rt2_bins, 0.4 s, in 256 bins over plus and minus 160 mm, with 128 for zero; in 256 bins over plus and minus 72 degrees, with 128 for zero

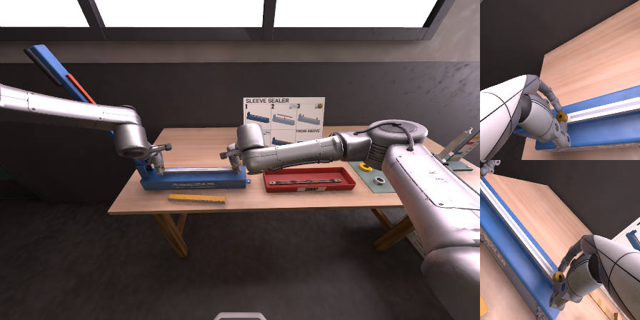R 634 22 90, 0 -1 -100, 93 36 -1, 10, tips 17 32 122, 19 69 123, 7 49 68, -11 47 60. L 624 326 91, 0 -2 -100, -93 -36 1, 10, tips 17 -33 122, 20 -69 124, 7 -49 68, -11 -46 60. Base. Head 0 40. Camera 141 2 549, 76 0 -65, 0 -100 0

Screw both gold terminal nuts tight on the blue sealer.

0 129 128 127 128 128 198 223 128 128 128 127 128 128 128 127 133 128 126 134 127 127 128 128 128 199 222 128 128 128 127 128 128 128 129 135 128 130 134 128 128 128 128 128
